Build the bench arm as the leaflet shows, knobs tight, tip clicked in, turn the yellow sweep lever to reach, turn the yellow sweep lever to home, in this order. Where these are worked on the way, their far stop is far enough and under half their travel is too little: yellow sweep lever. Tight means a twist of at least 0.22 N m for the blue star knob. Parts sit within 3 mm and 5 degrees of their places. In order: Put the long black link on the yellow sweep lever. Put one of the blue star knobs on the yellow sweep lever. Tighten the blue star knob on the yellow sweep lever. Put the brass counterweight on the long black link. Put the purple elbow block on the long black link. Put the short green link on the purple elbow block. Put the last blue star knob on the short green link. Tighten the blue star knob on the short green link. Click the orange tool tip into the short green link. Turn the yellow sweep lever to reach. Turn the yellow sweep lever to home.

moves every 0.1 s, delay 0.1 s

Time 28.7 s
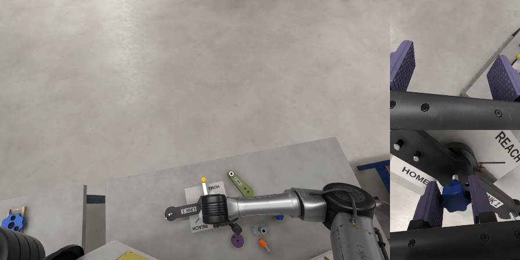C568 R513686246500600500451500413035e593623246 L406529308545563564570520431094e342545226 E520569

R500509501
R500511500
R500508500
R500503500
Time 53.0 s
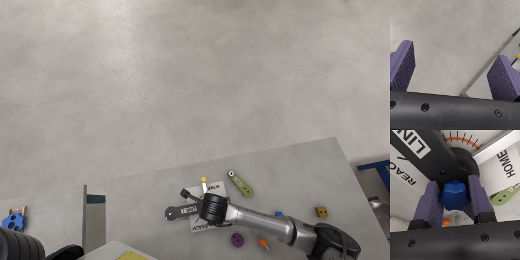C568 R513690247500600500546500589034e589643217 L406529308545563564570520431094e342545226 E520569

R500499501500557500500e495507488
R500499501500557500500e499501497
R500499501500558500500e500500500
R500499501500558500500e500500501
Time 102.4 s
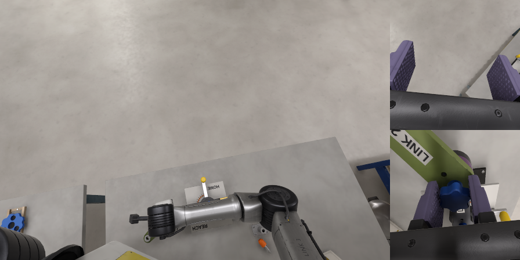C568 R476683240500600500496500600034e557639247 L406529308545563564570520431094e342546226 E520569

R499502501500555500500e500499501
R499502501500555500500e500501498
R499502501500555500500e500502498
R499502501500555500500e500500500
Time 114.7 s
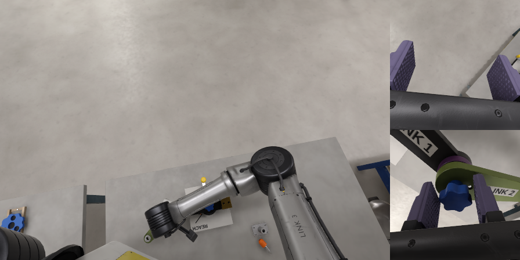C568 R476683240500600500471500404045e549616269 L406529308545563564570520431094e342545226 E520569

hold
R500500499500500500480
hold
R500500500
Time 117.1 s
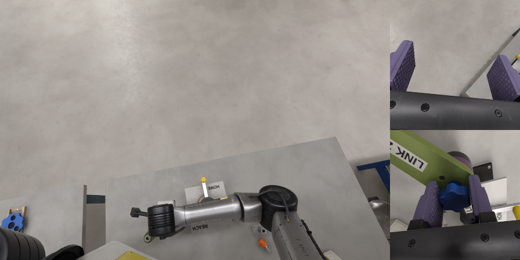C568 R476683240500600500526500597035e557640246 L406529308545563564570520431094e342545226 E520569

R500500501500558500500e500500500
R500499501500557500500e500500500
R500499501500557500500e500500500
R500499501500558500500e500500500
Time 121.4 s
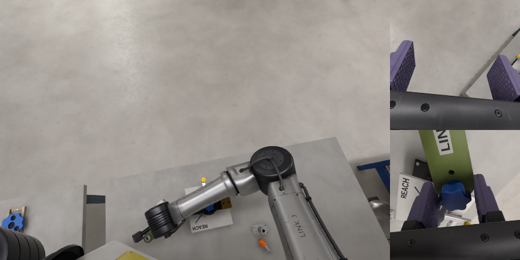C568 R476684240500600500417500555045e549617269 L406529308545563564570520431094e342546226 E520569

R500500500500443500500e500500500
R500500500500443500500e500499501
R500500500500443500500e500500500
R500500500500443500500e501502499
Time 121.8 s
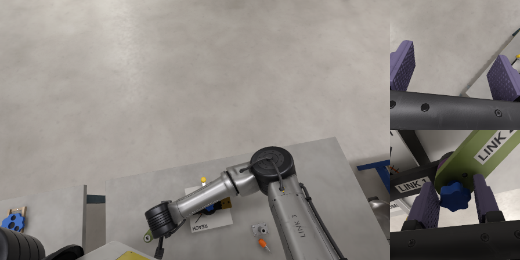C568 R476683240500600500403500475045e549616269 L406529308545563564570520431094e342545226 E520569

R500500500500443500500e500500500
R500500500500442500500e499499501
R500500500500447500500e499499500
R500500500500466500500e500500500
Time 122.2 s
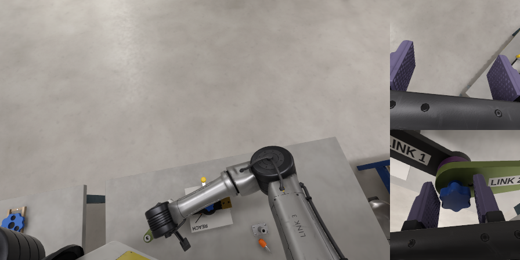C568 R476683240500600500453500412045e549616269 L406529308545562564570520431094e342545226 E520569

R500500500500487500500
hold
R500500500500500500480
R500500500
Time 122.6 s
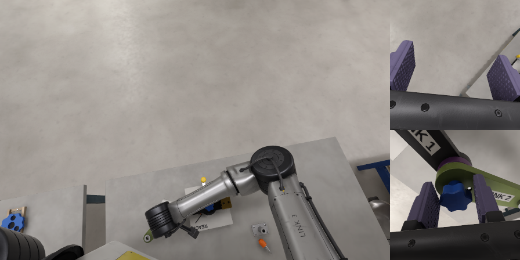C568 R476683240500600500472500404045e549616269 L406529308545563564570520431094e342545226 E520569

hold
hold
hold
hold
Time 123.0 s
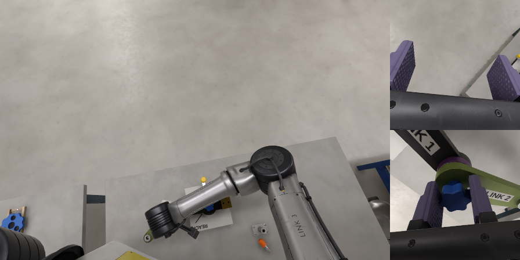C568 R476683240500600500472500404035e549616269 L406529308545563564570520431094e342545226 E520569

R500500501500504500500
R500500501500523500500
R500500501500544500500
R500500501500556500500e515532474
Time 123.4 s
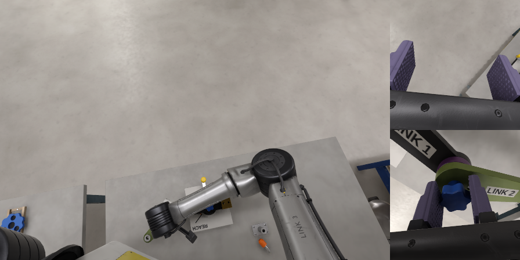C568 R476683240500600500443500418035e552621266 L406529308545563564570520431094e342545226 E520569

R500500501500558500500
R500500501500558500500
R500500501500557500500e508531468
R500499501500557500500
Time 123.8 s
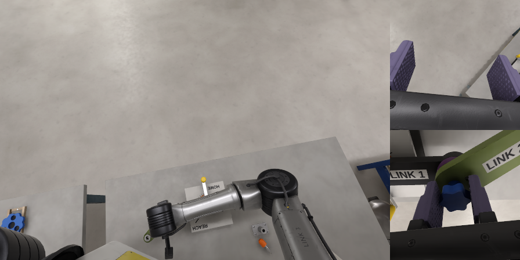C568 R476683240500600500401500487035e556634253 L406529308545563564570520431094e342545226 E520569

R500500501500558500500e503520476
R500499501500558500500e501508490
R500499501500558500500e500501498
R500499501500557500500e500499501
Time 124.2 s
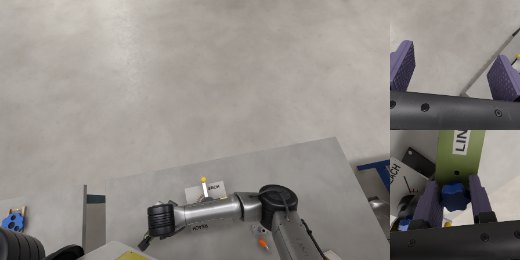C568 R476684240500600500432500573035e557639247 L406529308545563564570520431094e342546226 E520569

R500499501500557500500e500499501
R500499501500557500500e500500501
R500499501500557500500e500500501
R500499501500557500500e500499501
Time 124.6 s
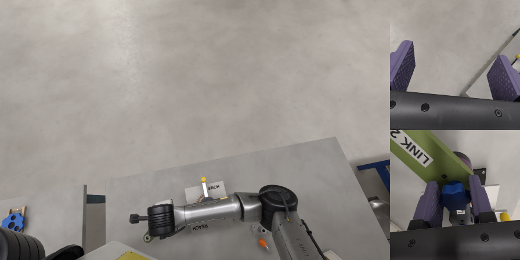C568 R476683240500600500497500600035e557639247 L406529308545563564570520431094e342545226 E520569

R500499501500558500500e500499501
R500499501500558500500e500499501
R500499501500558500500e500499501
R500499501500558500500e500499501
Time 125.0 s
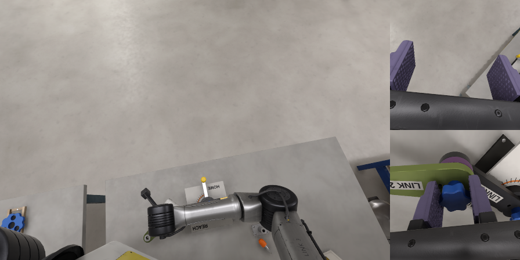C568 R476684240500600500572500569035e557639247 L406529308545563564570520431094e342545226 E520569

R500499500500557500500e500499501
R500499500500557500500e500499501
R500499500500557500500e500499501
R500499500500558500500e500500501
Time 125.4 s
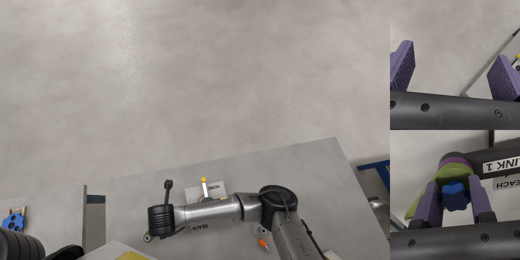C568 R476684240500600500600500493035e557639246 L406529308545563564570520431094e342546226 E520569

R500499500500558500500e500500500
R500499500500558500500e500509489
R500499501500557500500
R500499501500558500500
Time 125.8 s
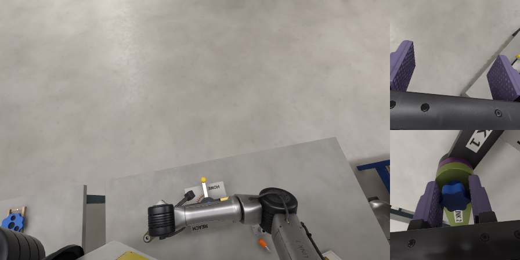C568 R476683240500600500562500422035e557643241 L406529308545563564570520431094e342545226 E520569

R500499501500554500514
R500499501500535500510
hold
hold
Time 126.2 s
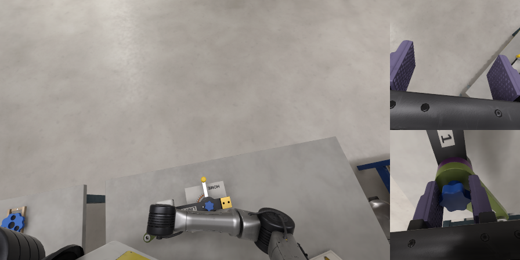C568 R476683240500600500514500401039e556650230 L406529308545563564570520431094e342545226 E520569

hold
hold
R500500499
hold
hold
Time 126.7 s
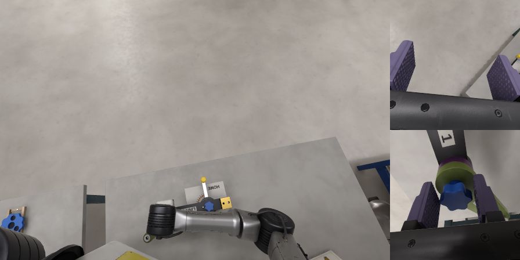C568 R476683240500600500515500401045e556649231 L406529308545563564570520431094e342545226 E520569

R500500500500478500500e503489518
R500500500500456500500
R500500502500446500500
R500500500500445500500
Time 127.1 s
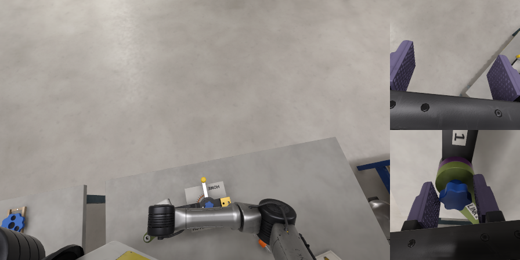C568 R476684240500600500560500420045e557643241 L406529308545562564570520431094e342546226 E520569

R500499499500445500500e498473537
R500499500500445500500
R500500501499446500500
R500500500499445500500
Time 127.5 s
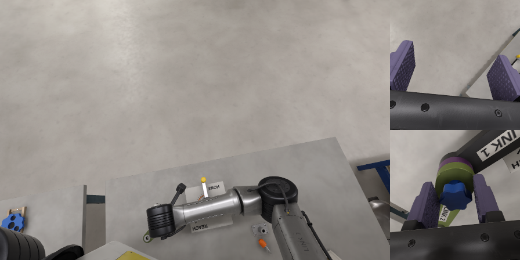C568 R476683240500600500599500488045e556632255 L406529308545563564570520431094e342545226 E520569

R500500500500446500500e490469529
R500499500500446500500
R500500500500446500500
R500500500499445500500e489478517
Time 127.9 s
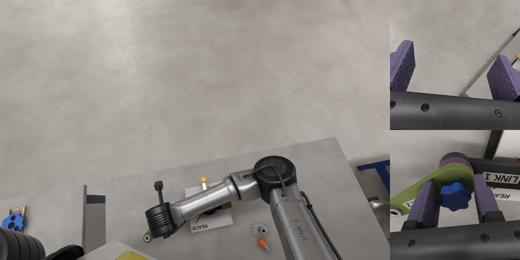C568 R476684240500600500578500562045e551620266 L406529308545563564570520431094e342546226 E520569

R500500500499445500500e496491507
R500500500500445500500e499497502
R501500499500445500500e500500500
R500499500500449500500e501501500
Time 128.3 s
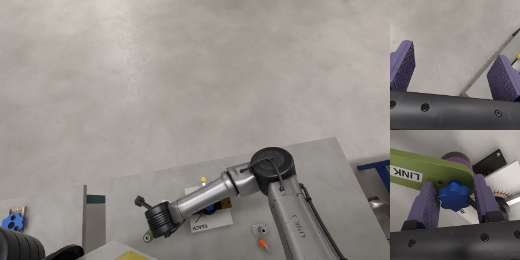C568 R476683240500600500510500599045e550617269 L406529308545563564570520431094e342546226 E520569

R500500500500468500500
R500500500500488500500
R500500500500498500500
R500500500500500500480
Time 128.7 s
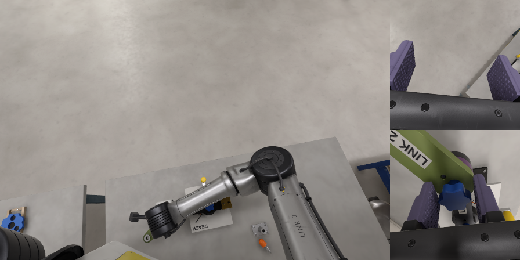C568 R476683240500600500481500598045e549616269 L406529308545563564570520431094e342545226 E520569

R500500500
hold
hold
hold
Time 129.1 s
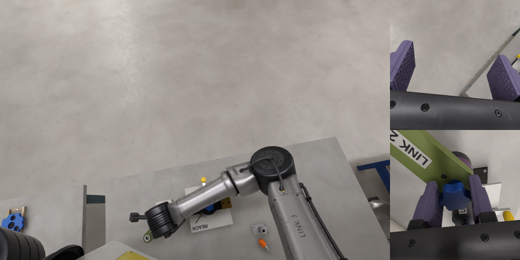C568 R476683240500600500481500598035e549616269 L406529308545563564570520431094e342545226 E520569

hold
R500500501500504500500
R500500501500522500500
R500500501500542500500
R500500501500553500500
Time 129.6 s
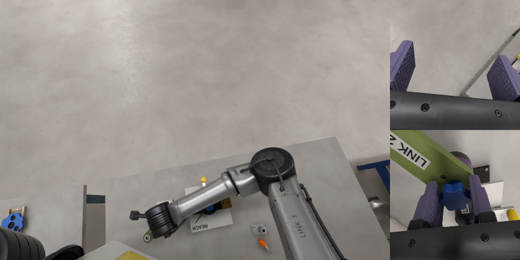C568 R476683240500600500502500600035e552621265 L406529308545563564570520431094e342545226 E520569

R500500501500555500500
R500500501500555500500
R500500501500555500500
R500500501500555500500
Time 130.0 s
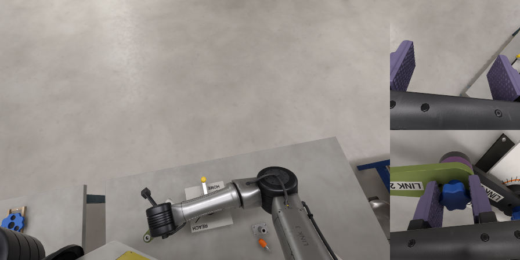C568 R476683240500600500573500569035e556634253 L406529308545563564570520431094e342545226 E520569

R500500501500555500500e503521474
R500500501500554500500e501509488
R500500501500555500500e500501498
R500500501500555500500e500499502
